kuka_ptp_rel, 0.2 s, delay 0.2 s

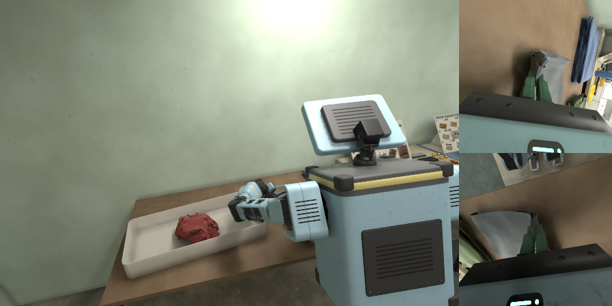R joints 87 -16 -100 91 72 -104 105, 264 109 58, 5 -28 -96, -7 96 -29, 4. L joints 75 35 -68 70 94 -42 -159, 636 155 45, 38 -63 -68, -7 -75 65, 6. Torso joints 463. Base. Camera -557 499 906, 92 -6 -40, -10 -99 -9

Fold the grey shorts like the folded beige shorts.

R: PTP_REL {A1 2.40, A2 2.50, A3 0.23, A4 3.09, A5 3.09, A6 0.76, A7 0.70}
R: GRIP(0.0)
L: PTP_REL {A1 0.96, A2 -0.92, A3 0.19, A4 1.04, A5 -0.56, A6 0.10, A7 1.61}
L: GRIP(3.5)
